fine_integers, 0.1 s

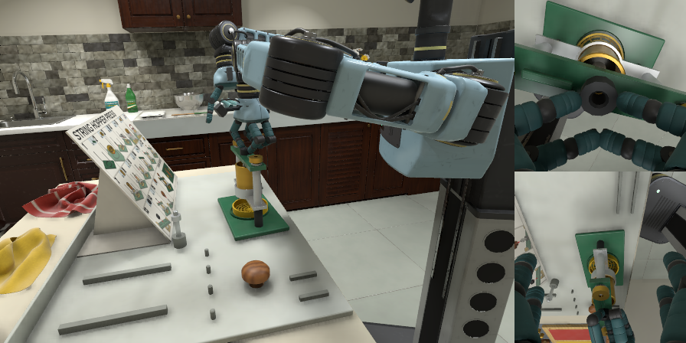R 527 -71 241, -10 24 -97, -92 -38 0, 112, tips 18 -66 131, 19 66 131, -19 66 131, -19 -66 131. L 441 74 174, 0 0 -100, 69 -72 0, 25, tips 19 20 109, 19 -22 109, -19 -7 108, -19 6 108. Base. Camera 295 754 377, 19 -92 -34, -98 -18 -4
52743,-7072,24069,-24765,16527,3258,11170,1815,-6626,13107,1857,6591,13098,-1857,6601,13093,-1857,-6600,13081,44069,7370,17437,29134,11668,56,2512,1861,1963,10862,1857,-2169,10923,-1857,-650,10770,-1857,581,10776,0,0,0

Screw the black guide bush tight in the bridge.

52744,-7077,24075,-24766,16527,3236,11170,1808,-6622,13111,1857,6583,13104,-1857,6561,13099,-1857,-6561,13087,43861,7716,17490,30251,8496,63,1008,1860,1762,10701,1857,-1576,10570,-1857,-390,10528,-1857,295,10561,-5,-1,0
